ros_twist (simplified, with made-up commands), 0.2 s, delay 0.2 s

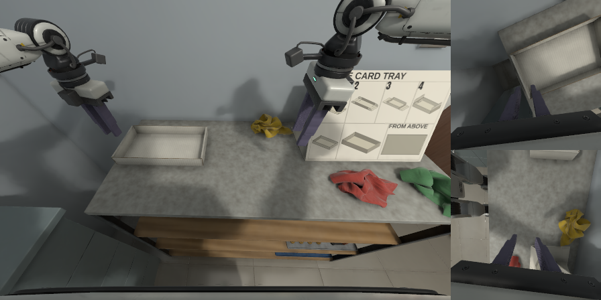R 468 -209 1059, 0 0 -100, 99 -11 0, 50. L 539 380 1008, 0 1 -100, -26 -97 -1, 28. Base. Head 0 49. Camera 148 0 1353, 66 0 -75, 0 -100 0

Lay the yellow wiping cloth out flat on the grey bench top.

right_twist: {linear: {x: 0.000, y: 0.000, z: 0.000}, angular: {x: 0.00, y: 0.00, z: 0.00}}
right_gripper: {position: 0.050}
left_twist: {linear: {x: -0.046, y: -0.065, z: 0.057}, angular: {x: 0.01, y: -0.01, z: -0.58}}
left_gripper: {position: 0.032}
cmd_vel: {linear: {x: 0.000, y: 0.000}, angular: {z: 0.00}}
head: {pan: 0.00, tilt: 0.00}
